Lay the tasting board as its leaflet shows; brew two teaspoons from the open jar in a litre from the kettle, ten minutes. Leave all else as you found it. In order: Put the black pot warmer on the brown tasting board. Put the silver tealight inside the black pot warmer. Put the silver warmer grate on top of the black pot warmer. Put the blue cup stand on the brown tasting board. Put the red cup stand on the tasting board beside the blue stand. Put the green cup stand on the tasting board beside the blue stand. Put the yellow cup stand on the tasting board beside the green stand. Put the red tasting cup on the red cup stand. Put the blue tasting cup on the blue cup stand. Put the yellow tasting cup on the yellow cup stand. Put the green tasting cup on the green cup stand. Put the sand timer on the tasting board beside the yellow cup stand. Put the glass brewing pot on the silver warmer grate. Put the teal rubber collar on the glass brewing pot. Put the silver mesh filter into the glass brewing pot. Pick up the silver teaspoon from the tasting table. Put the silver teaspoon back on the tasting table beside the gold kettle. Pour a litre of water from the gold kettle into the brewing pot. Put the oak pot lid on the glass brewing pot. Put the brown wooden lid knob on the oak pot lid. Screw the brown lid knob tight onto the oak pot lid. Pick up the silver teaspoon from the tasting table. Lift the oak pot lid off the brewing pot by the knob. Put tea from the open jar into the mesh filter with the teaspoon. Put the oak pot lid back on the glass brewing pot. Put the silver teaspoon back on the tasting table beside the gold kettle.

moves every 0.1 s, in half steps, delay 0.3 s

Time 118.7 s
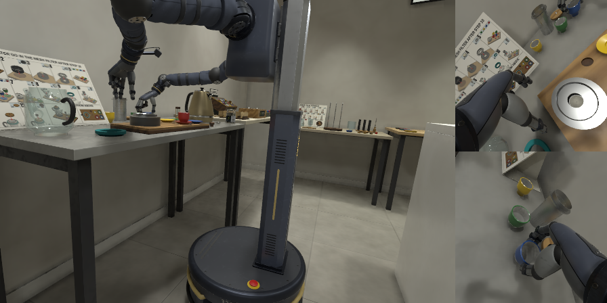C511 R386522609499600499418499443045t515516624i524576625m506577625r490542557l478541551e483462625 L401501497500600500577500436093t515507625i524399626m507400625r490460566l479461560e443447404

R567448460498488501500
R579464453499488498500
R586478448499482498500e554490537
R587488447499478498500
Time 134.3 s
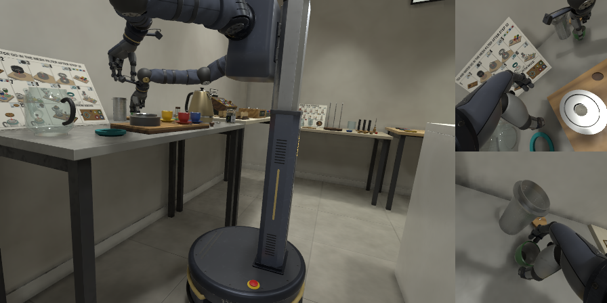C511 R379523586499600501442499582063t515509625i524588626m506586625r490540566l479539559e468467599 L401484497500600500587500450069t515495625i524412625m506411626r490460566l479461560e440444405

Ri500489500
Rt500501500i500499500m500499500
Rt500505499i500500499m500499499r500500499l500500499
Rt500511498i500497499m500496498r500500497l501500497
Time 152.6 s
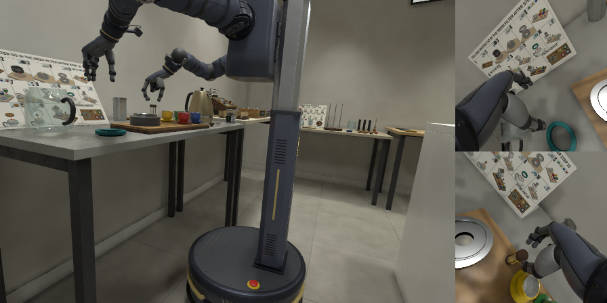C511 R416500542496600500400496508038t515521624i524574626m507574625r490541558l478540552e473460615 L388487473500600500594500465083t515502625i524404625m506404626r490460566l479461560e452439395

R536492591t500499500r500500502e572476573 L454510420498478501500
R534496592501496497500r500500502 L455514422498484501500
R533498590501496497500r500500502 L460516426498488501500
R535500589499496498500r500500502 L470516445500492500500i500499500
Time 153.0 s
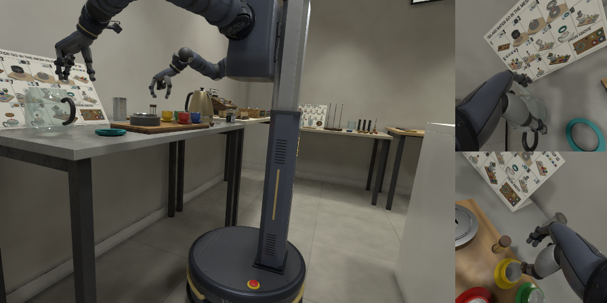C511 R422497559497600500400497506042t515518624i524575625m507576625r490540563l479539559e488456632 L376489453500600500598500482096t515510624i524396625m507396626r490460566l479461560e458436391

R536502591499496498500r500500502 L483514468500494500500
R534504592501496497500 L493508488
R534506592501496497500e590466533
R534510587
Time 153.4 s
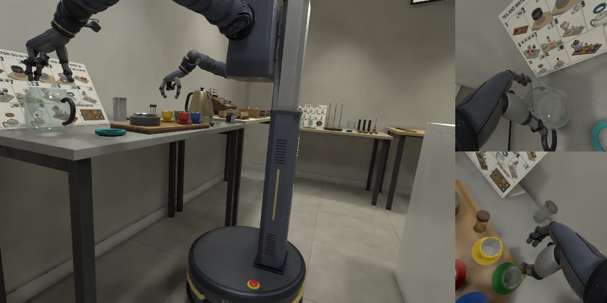C511 R429497576498600500400498504042t515518624i524575625m507576625r490540565l479540559e502453642 L369492440500600500599500490096t515512623i524394624m507394626r490460566l479461560e459436391

R531514580500498500500
R522516557
R512516535
R505510516
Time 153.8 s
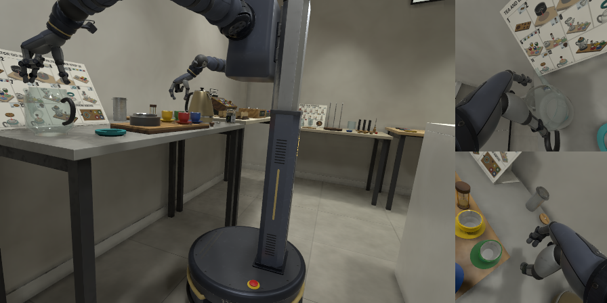C511 R436498596500600500400500501042t515518624i524575625m507576625r490540566l479540559e523447649 L368493438500600500600500491096t515512623i524395625m507394626r490460566l479461560e458436391

L499500498
R500500500
hold
hold
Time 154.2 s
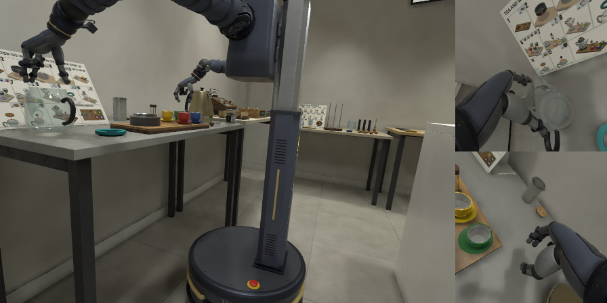C511 R440501605499600500400499500042t515518624i524575625m507576625r490540566l479540559e531445651 L368493438500600500600500491096t515512623i524395625m507394626r490460566l479461560e458436391

L501506502
L500512500
L502520499501500502500
L502524499
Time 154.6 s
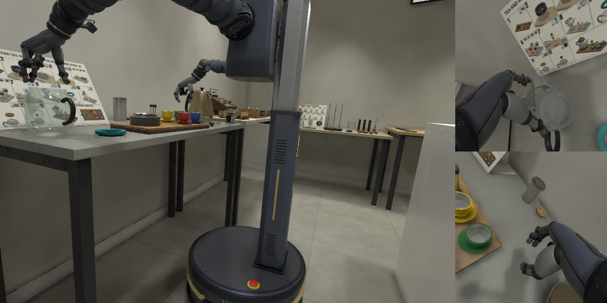C511 R440501605499600500400499500042t515518624i524575625m507576625r490540566l479540559e531445651 L368493438500600500600500491096t515512623i524395625m507394626r490460566l479461560e458436391

L503520501499500503500
L501514502
hold
hold
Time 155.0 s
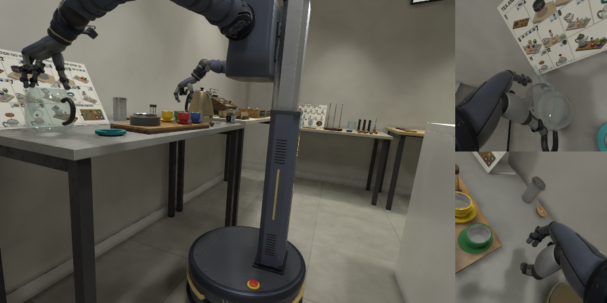C511 R440501605499600500400499500042t515518624i524575625m507576625r490540566l479540559e531445651 L368498438499600500600501491096t515512623i524395625m507394626r490460566l479461560e459437391

L502500499t500492502i500505501m500504500
Lt500487502i500512501m500512500
Lt500488501
L500500500t500497501i500498499m500498499
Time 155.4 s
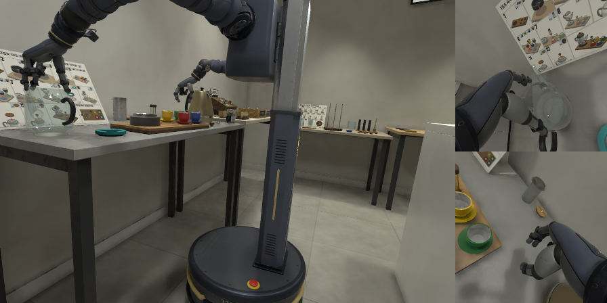C511 R440501605499600500400499500042t515518624i524575625m507576625r490540566l479540559e531445651 L368498438499600500600501491096t515512623i524396625m507394626r490460566l479461560e459437391

Lt501489504i499499501m499500500r500500499l500499499
Lt501477504i499507503m500508501r500500497l501500497
Lt501470501i499517503m500515500l501500497
Lt500473501m500515500r500500497l501499497
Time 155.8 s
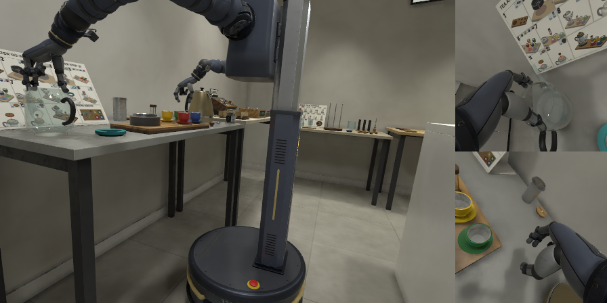C511 R440501605499600500400499500042t515518624i524575625m507576625r490540566l479540559e531445651 L368498438499600500600501491089t515503625i524399626m506399625r490460566l479461560e459437391

Lt500472501i499518503m500516500r500500497l501500497
Lr500500497l500500498
Lr500500497l500500498
Lt501471501m500514500r500500497l500500498
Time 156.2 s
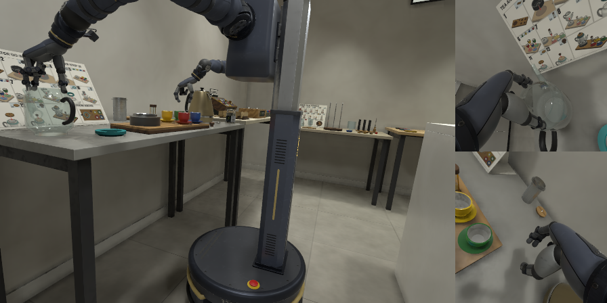C511 R440501605499600500400499500042t515518624i524575625m507576625r490540566l479540559e531445651 L368498438498600500600502491085t515501626i524401626m506401626r490460563l479460556e459437391

hold
Li498516502r500499498l500499498
hold
hold
L500498500r499499499l500499499
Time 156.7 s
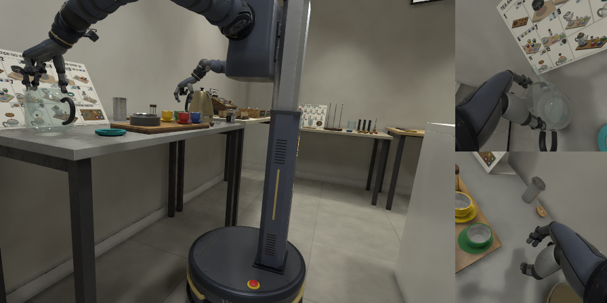C511 R440501605499600500400499500042t515518624i524575625m507576625r490540566l479540559e531445651 L368498438498600500600502491085t515502626i524401626m506402626r490460558l479460553e459437391

L500494500
L501480502
L503464505500502500500r500498499l500499499
R503498501500498500500 L511450517501514502500
L521442529500528500500
L526440538500536500500
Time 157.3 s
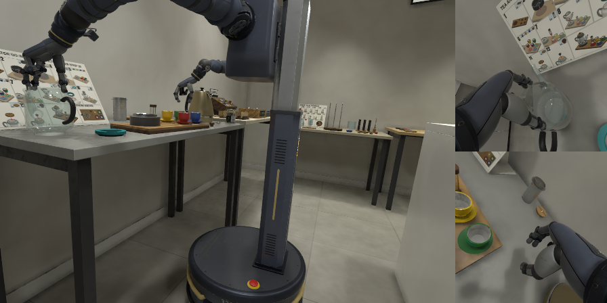C511 R440501605500600500400500500042t515518624i524575625m507576625r490540566l479540559e531445651 L368496438499600500600501491085t515502626i524402626m506402626r490459557l478459551e459436390

R500500500 L528442541500536500500
L534450547502536499500
L539456554502536499500
L541464557500536500500
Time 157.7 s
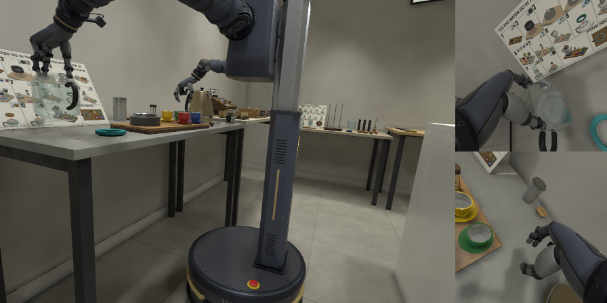C511 R440501605500600500400500499042t515518624i524575625m507576625r490540566l479540559e531445651 L373484445498600500596501470085t515502626i524402626m506402626r490457556l478458551e461434389

L541472557501536502500
L537480552502536499500
L534486547502536499500
L534490547502536499500
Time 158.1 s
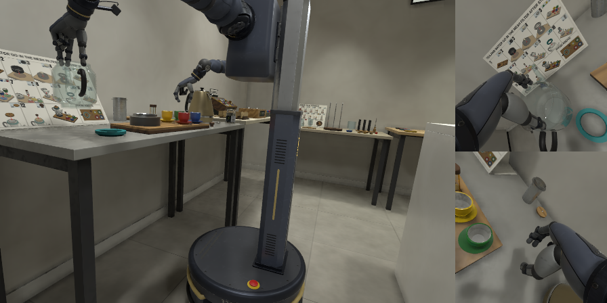C511 R440501605500600500400500499042t515518624i524575625m507576625r490540566l479540559e531445651 L381476457499600500584501445085t515502626i524402626m506402626r490457556l478458551e461433389

L535492549500534500500t500472501m501514500e483502506
L539492554500534500500e480500510
L540494555500536500500
L541498557502536499500
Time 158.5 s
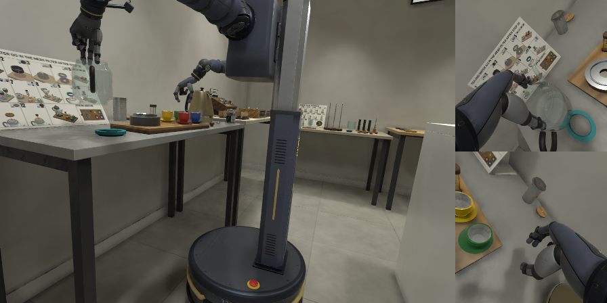C511 R440501605500600500400500499042t515518624i524575625m507576625r490540566l479540559e531445651 L388474466499600501568501427085t515502626i524402626m506402626r490457556l478458551e459434390

L541498557502536499500
L539498554500536500500
L537498552500536500500
L536500550502536499500
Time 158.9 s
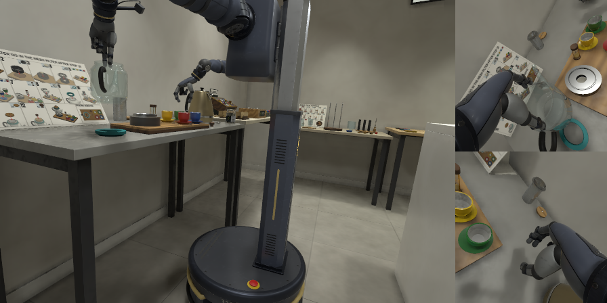C511 R440501605500600500400500499042t515518624i524575625m507576625r490540566l479540559e531445651 L397473480499600502543502410085t514502626i524402626m506402626r490457556l478458551e453436394

L534500547502536499500
L532502544500534500500
L533504545500532500500
L540510555502530499500t501472501i498517503e466512533
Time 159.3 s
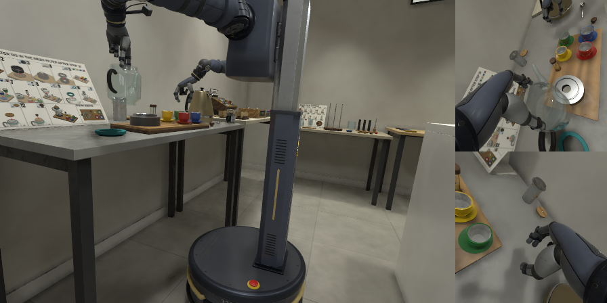C511 R440501605500600500400500499042t515518624i524575625m507576625r490540566l479540559e531445651 L405473491500600502516502401085t514502626i524402626m506402626r490457556l478458551e445439400

L543516560502526499500e466512536
L533514545500520500500
L519510526500514500500
L508506509
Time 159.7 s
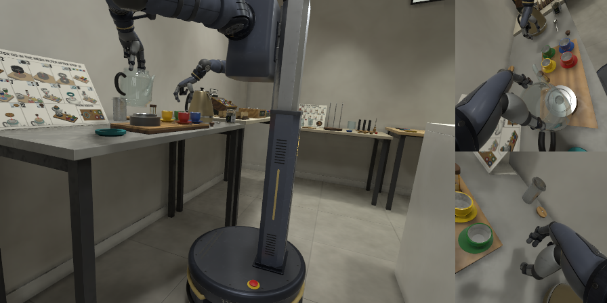C511 R440501605500600500400500499042t515518624i524575625m507576625r490540566l479540559e531445651 L413476503501600502492502400085t514501626i524401627m506402626r490457556l478458551e438442407

L503502501502502499500
hold
L500496500
hold
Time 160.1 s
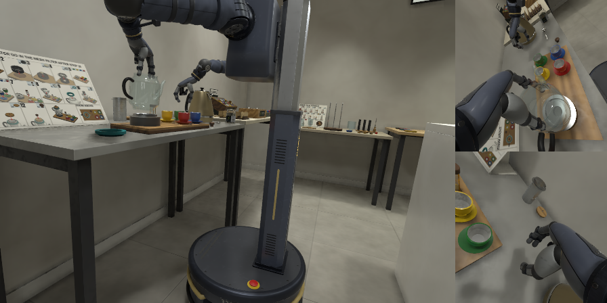C511 R440501605500600500400500499042t515518624i524575625m507576625r490540566l479540559e531445651 L417478508501600502483502401085t514502626i524402627m506403626r490457556l478458551e436444410

Lt503471501i498516502
L499498498
L499502498501500497500
L499508498503500493500
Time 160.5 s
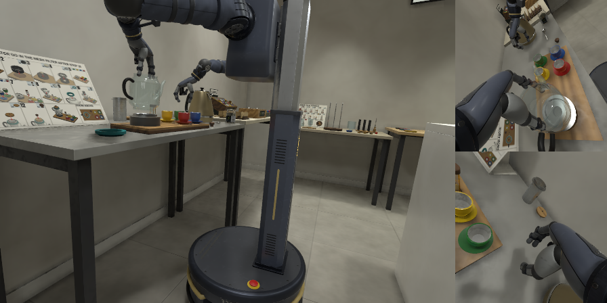C511 R440501605500600500400500499042t515518624i524575625m507576625r490540566l479540559e531445651 L417478508501600502483502401085t514502626i524403627m506403626r490457556l478458551e436444410

L497514499504500491500
L497516499502500492500
L499516498
L500512500t500472501
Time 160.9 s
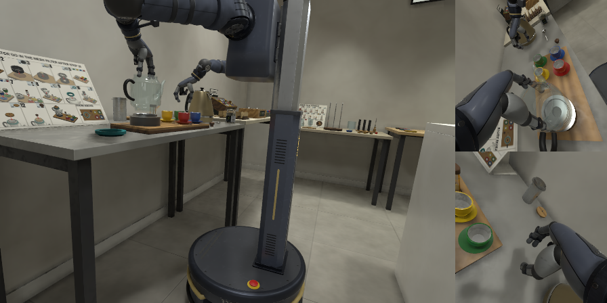C511 R440501605500600500400500499042t515518624i524575625m507576625r490540566l479540559e531445651 L417480508504600503483504401085t515502626i524402627m506403626r490457556l478458551e436445410

L500508500
hold
hold
hold
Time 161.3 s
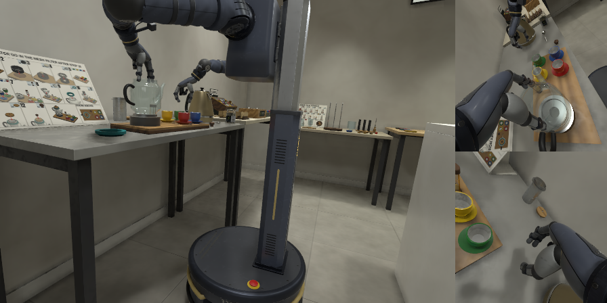C511 R440501605500600500400500499042t515518624i524575625m507576625r490540566l479540559e531445651 L416483507507600504483505402085t515502626i524402627m506403626r490457556l478458551e436446410

L502500499t500486502i499508502m500506500
Lt501500500i500501500m500501500
Lt500502500i500499500m500499500
Lt500502500i500497499m500497500
Lt500501500m500495500
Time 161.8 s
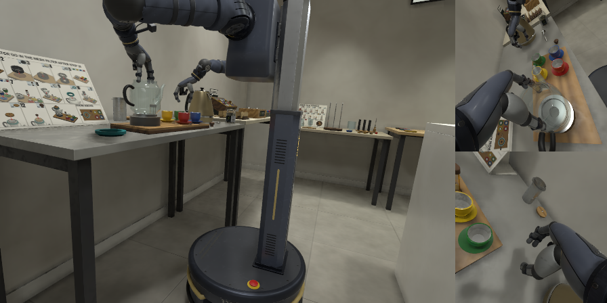C511 R440501605500600500400500499042t515518624i524575625m507576625r490540566l479540559e531445651 L416484507507600504483505402086t515503625i524402627m506402626r490457556l478458551e436446410

R500500500 Lt500501500
hold
Li500497499
hold
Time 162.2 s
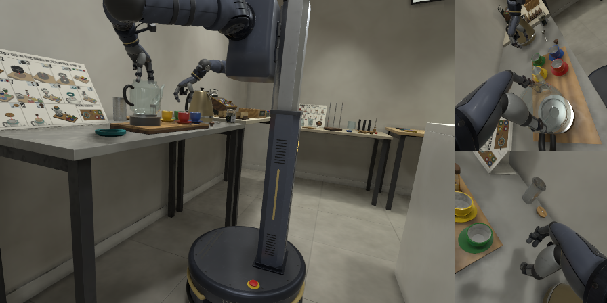C511 R440501605500600500400500499042t515518624i524575625m507576625r490540566l479540559e531445651 L416483507507600504483505402093t515507624i524402627m506398626r490457556l478458551e436446410

L500500500i500496499
hold
Li500497499
Li500499500m500499500
Lt500502500i500499500m500497500r500501502l500501501
hold
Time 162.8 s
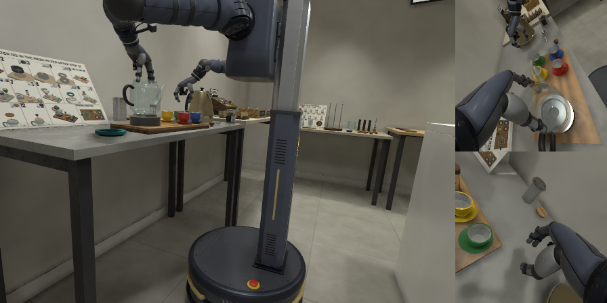C511 R440501605500600500400500499042t515518624i524575625m507576625r490540566l479540559e531445651 L416483507507600504483505402094t515507624i524398626m506398626r490457556l478458551e436446410

Lt500503499i500499499l501503503
Li500498499m500499499r500501506l500501504
Lt500502499i500497499r500500505l501501503
Lr500501503l501500502
Lt500501500m500499500r500500502l501501504
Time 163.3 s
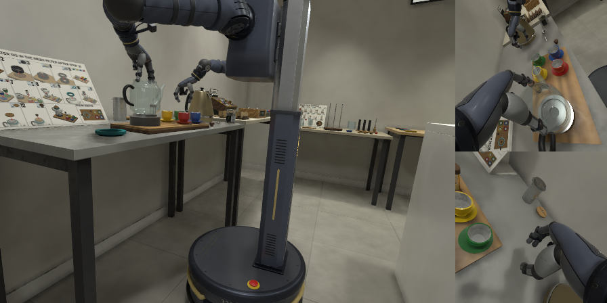C511 R440501605500600500400500499042t515518624i524575625m507576625r490540566l479540559e531445651 L416483507507600504483505402096t515510624i524397625m506395626r490459559l478460553e436446410

Lr500500502
Lr500500502l500500503
Lt500501500r500500502
Ll500500501
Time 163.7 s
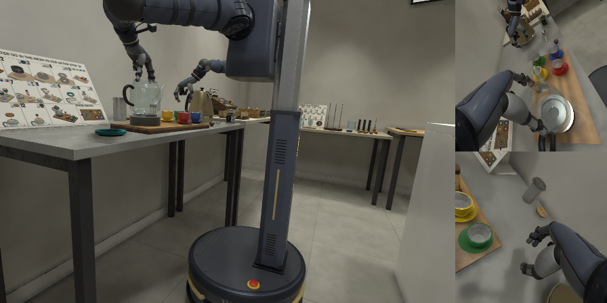C511 R440501605500600500400500499042t515518624i524575625m507576625r490540566l479540559e531445651 L416483507507600504483505402096t515511623i524395624m506394625r490459563l479461557e436446410

L500498500r500501501
hold
L500484500
L500460500
L500450500500498500500
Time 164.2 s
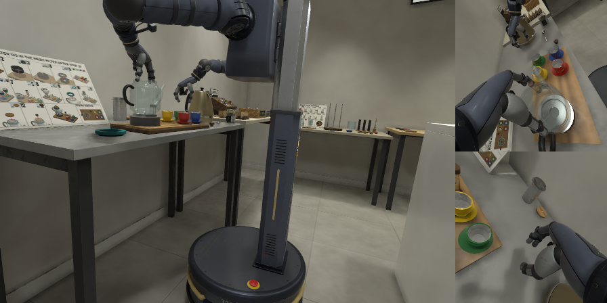C511 R440501605500600500400500499042t515518624i524575625m507576625r490540566l479540559e531445651 L416483507507600504483505402096t515512623i524395624m506394626r490460566l478461559e436446410

L501456497500494500500
L498452485497490499500
L492434472498482501500
L486428452498476501500
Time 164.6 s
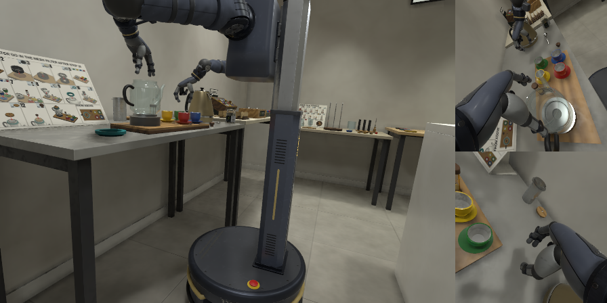C511 R440501605500600500400500499042t515518624i524575625m507576625r490540566l479540559e531445651 L416474507507600504485505401096t515512623i524395624m506394626r490460566l478461559e436444410

L481440429498472501500
L476462413498472501500
L473486404498474501500
L474514406496474500500
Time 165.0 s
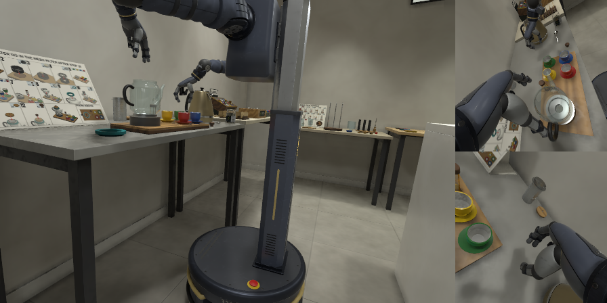C511 R440501605500600500400500499042t515518624i524575625m507576625r490540566l479540559e531445651 L413460497505600504503504400096t515512623i524395624m506393626r490460566l478461559e441437403

L477542415496474500500
L480564430498472501500
L485582446498470501500
L489592460497470502500
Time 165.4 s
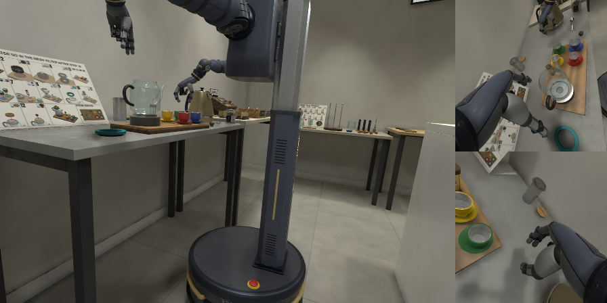C511 R440501605500600500400500499042t515518624i524575625m507576625r490540566l479540559e531445651 L408461479504600503520502402096t515512623i524395624m506393626r490460566l478461559e453434394

L492598472497472502500
L494600480497476502500
L495602482498476504500
L497602483499476503500
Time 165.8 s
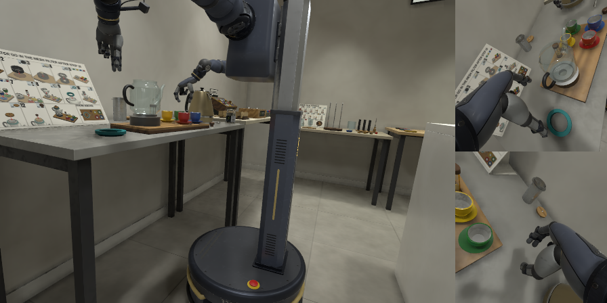C511 R440501605499600500400499499042t515518624i524575625m507576625r490540566l479540559e531445651 L405480468503600502542501409096t515512623i524395624m506394626r490460566l478461559e466431387

L497600483498476501500
L495600484498476501500
L496598486499478503500
L499580487499482503500
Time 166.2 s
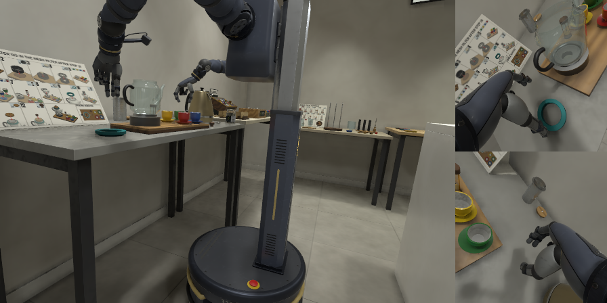C511 R440501605499600500400499499042t515518624i524575625m507576625r490540566l479540559e531445651 L404502463502600501558500418096t515512623i524395624m506394626r490460566l478461559e468430386

L499554491498488501500
L500530496498492501500
hold
hold
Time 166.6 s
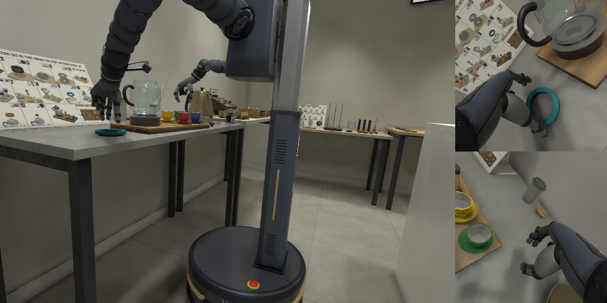C511 R440501605500600500400500499042t515518624i524575625m507576625r490540566l479540559e531445651 L403522460501600500570500428096t515512623i524395624m506394626r490460566l478461559e464436388

hold
hold
hold
L497498499
hold
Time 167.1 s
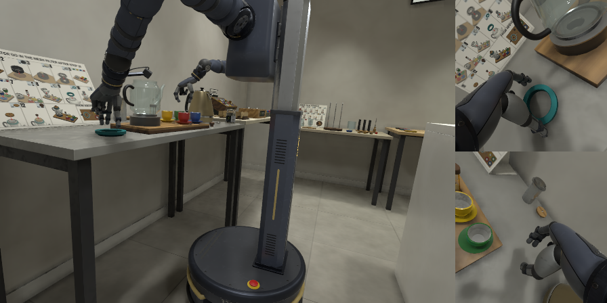C511 R440501605500600500400500499042t515518624i524575625m507576625r490540566l479540559e531445651 L403524460500600500571500430096t515512623i524395624m506394626r490460566l478461559e463437388

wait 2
L502506499
L502512499
L501520502501500502500
L501524502
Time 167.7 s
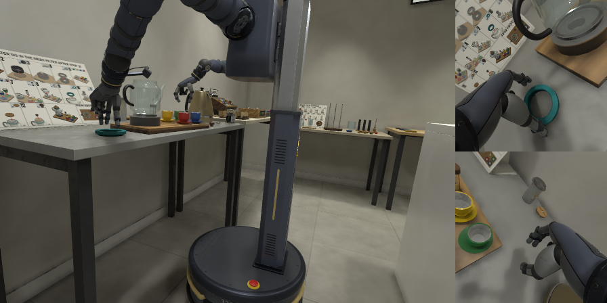C511 R440501605500600500400500499042t515518624i524575625m507576625r490540566l479540559e531445651 L403524460500600500571500430096t515512623i524395624m506394626r490460566l478461559e463437388

L501522502
L500516500
hold
hold
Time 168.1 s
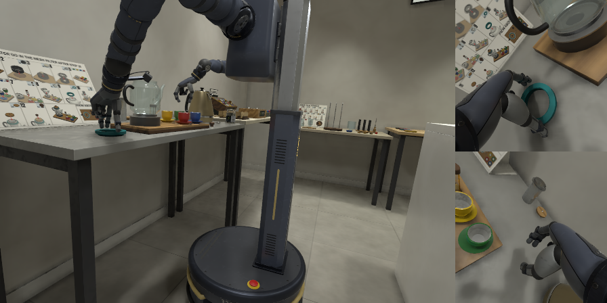C511 R440501605500600500400500499042t515518624i524575625m507576625r490540566l479540559e531445651 L403528460500600500571501430096t515512623i524395624m506394626r490460566l478461559e463438389

Lt500494502i500507501m500504500
Lt500489502i500508501m500512500
L500500500t500494501i500507501
Lt501500500i500499500m500504500
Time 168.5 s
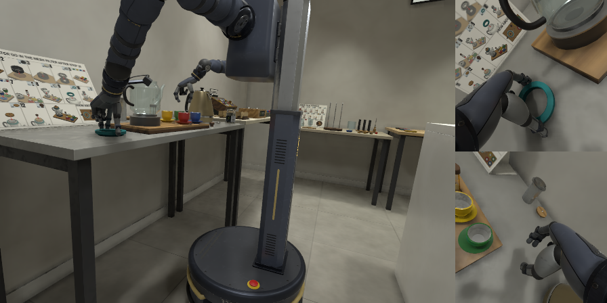C511 R440501605500600500400500499042t515518624i524575625m507576625r490540566l479540559e531445651 L403530460500600500571501430096t515512623i524395624m506394626r490460566l478461559e462439389

Lt500495502i500503501m501500500
Lt500489503i500506501m500502500r500499498l500499498
L500500500501500502500t500484503i500509501m500506500r500500497l501500497
Lt500485503m500507500r500500497l501499497
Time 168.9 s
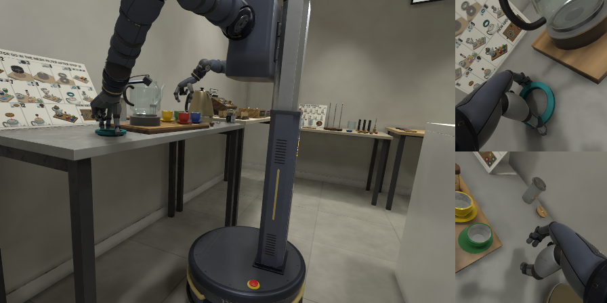C511 R440501605500600500400500499042t515518624i524575625m507576625r490540566l479540559e531445651 L403530460500600500571501430094t515509623i524400625m506401625r490460566l478461559e462439389

Lt500485502i499509501m500508500r500500497l501499498
Lr500500497l501499498
Lr500500497l500500498
hold
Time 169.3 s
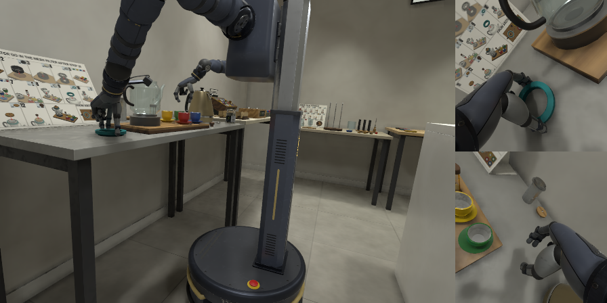C511 R440501605500600500400500499042t515518624i524575625m507576625r490540566l479540559e531445651 L403530460499600501571501430091t515507625i524402625m506401625r490460563l479460556e462439389

Lr500499497l500500498
hold
hold
Lr499499498l500499498
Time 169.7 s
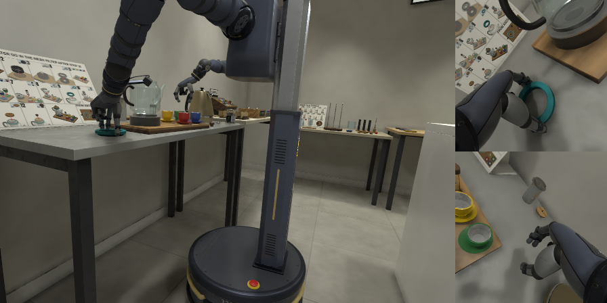C511 R440501605500600500400500499042t515518624i524575625m507576625r490540566l479540559e531445651 L403530460499600501571501430090t515506624i524402625m506401625r490460559l479460554e462439389

hold
L500498500
L500492500r500499499l500499499
L500478500
L501462502
L503434508500504500500
